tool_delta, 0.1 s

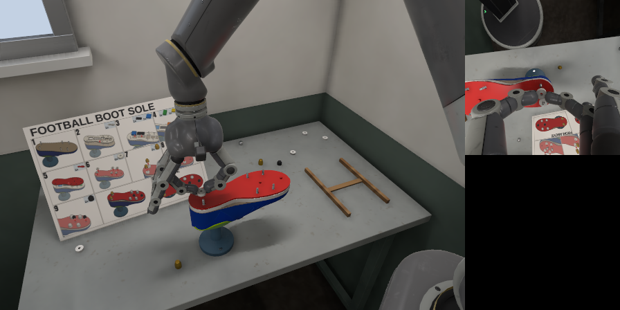R -78 461 501, 3 99 -14, -98 0 -19, 11, tips 0 -20 158, 30 100 174, 0 14 160, -30 96 176. Base. Camera 656, -1 59 81, 100 2 0

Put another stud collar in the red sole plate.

R501500501500500500489t500504498i500500500m500494497r500500500 B500500500
